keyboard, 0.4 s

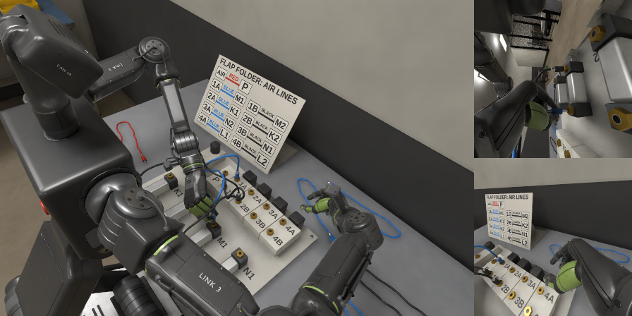R 234 667 497, -55 73 40, 59 0 81, 14, tips 15 27 124, 15 67 125, 6 44 74, -10 40 66, -22 39 60. L -32 738 490, 64 71 -29, 30 12 95, 0, tips 12 -36 124, 16 -57 125, 7 -45 63, -10 -43 56, -22 -42 51. Base. Camera 826, 4 71 70, 100 -6 0

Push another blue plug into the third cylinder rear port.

L> f7 s1
